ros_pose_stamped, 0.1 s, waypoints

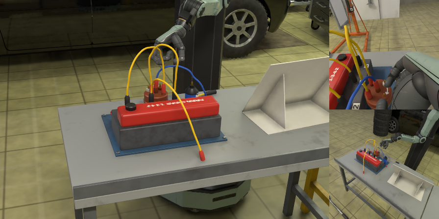R 452 -399 206, 60 -10 -79, -33 -94 -13, 16, tips 22 31 128, 23 81 131, 8 53 90, -13 48 79. Base. Camera 1935 -1005 843, -83 33 -46, 36 93 2
pose: {position: {x: 0.4517, y: -0.3989, z: 0.2059}, orientation: {x: -0.929, y: 0.177, z: -0.324, w: 0.006}}
gripper: {position: 0.0163}
thumb: {thumb_x: 0.0224, thumb_y: 0.0314, thumb_z: 0.1283}
index: {index_x: 0.0229, index_y: 0.0807, index_z: 0.1307}
middle: {middle_x: 0.0083, middle_y: 0.0529, middle_z: 0.0896}
ring: {ring_x: -0.0134, ring_y: 0.0480, ring_z: 0.0794}
base: {forward: 0.0000, left: 0.0000, turn_left: 0.000}

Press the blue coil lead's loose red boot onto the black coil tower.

pose: {position: {x: 0.4660, y: -0.3441, z: 0.1921}, orientation: {x: -0.920, y: 0.277, z: -0.276, w: 0.022}}
gripper: {position: 0.0166}
thumb: {thumb_x: 0.0216, thumb_y: 0.0318, thumb_z: 0.1284}
index: {index_x: 0.0226, index_y: 0.0807, index_z: 0.1306}
middle: {middle_x: 0.0083, middle_y: 0.0529, middle_z: 0.0891}
ring: {ring_x: -0.0134, ring_y: 0.0481, ring_z: 0.0788}
